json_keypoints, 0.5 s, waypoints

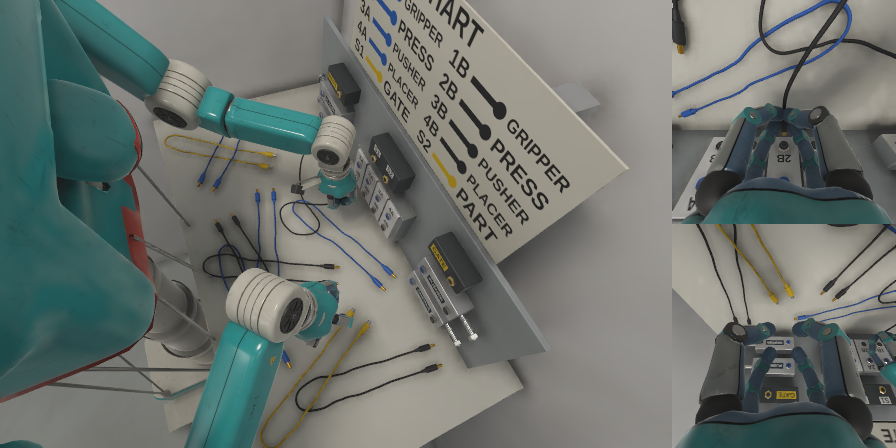R 329 -221 177, 43 -1 -90, 63 72 30, 30, tips 0 -22 123, 22 0 123, 0 21 123, -22 0 123. L 469 36 82, 14 0 -99, -69 71 -10, 6, tips 0 7 121, 8 0 122, 0 -13 124, -13 0 124. Base. Camera 237 -331 764, 26 40 -88, 91 -40 9
{"right": {"points": [276.8, -220.0, 285.8, 312.8, -238.7, 170.2, 344.2, -203.1, 184.8], "thumb": [0.0, -21.6, 123.0], "index": [21.5, 0.0, 123.0], "middle": [0.0, 21.4, 123.0], "ring": [-21.6, 0.0, 123.0]}, "left": {"points": [452.2, 36.1, 200.6, 459.8, 45.0, 80.4, 478.2, 26.2, 83.1], "thumb": [0.0, 6.9, 121.0], "index": [7.8, 0.0, 121.8], "middle": [0.0, -12.9, 123.9], "ring": [-13.5, 0.0, 123.7]}, "base": [0.0, 0.0, 0.000]}

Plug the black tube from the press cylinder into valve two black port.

{"right": {"points": [276.8, -220.0, 285.8, 312.5, -238.9, 170.1, 344.3, -202.9, 184.9], "thumb": [0.0, -21.2, 122.1], "index": [22.1, 0.0, 123.4], "middle": [0.0, 22.1, 123.4], "ring": [-22.2, 0.0, 123.4]}, "left": {"points": [473.1, 36.0, 198.5, 486.7, 42.3, 79.0, 500.5, 28.1, 81.5], "thumb": [0.0, -5.2, 113.5], "index": [-13.1, 0.0, 106.8], "middle": [0.0, 13.2, 105.9], "ring": [12.0, 0.0, 107.2]}, "base": [0.1, 0.0, 0.000]}
